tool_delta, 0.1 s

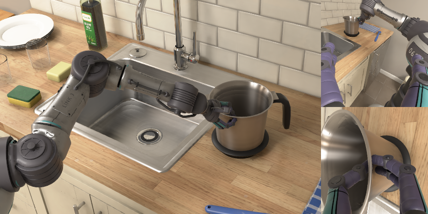R 119 789 986, 71 65 27, -28 61 -74, 0, tips 0 -7 93, 8 1 92, -8 5 93. L -612 611 983, 98 7 -16, -15 -11 -98, 83, tips 0 50 96, 8 -49 97, -8 -49 97. Camera 934, -5 60 80, 100 8 0

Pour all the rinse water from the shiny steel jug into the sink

R497508491498503503500t500524481i500489494m500483490 L500500500
